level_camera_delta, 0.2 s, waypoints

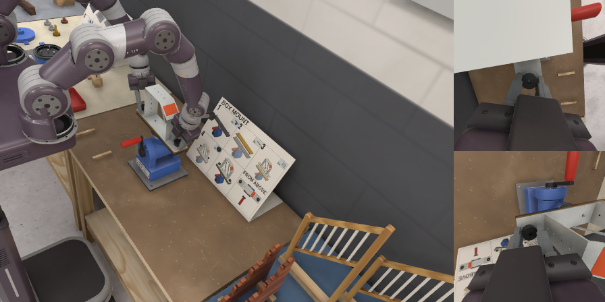R -17 867 973, -19 95 24, -67 -31 67, 32. L -164 867 1156, 19 95 -24, -94 11 -32, 31. Base. Camera 1113, 12 67 74, 98 -18 0

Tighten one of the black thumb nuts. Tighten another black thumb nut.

R501499500486568517515 L500499500515568482510 B500501500
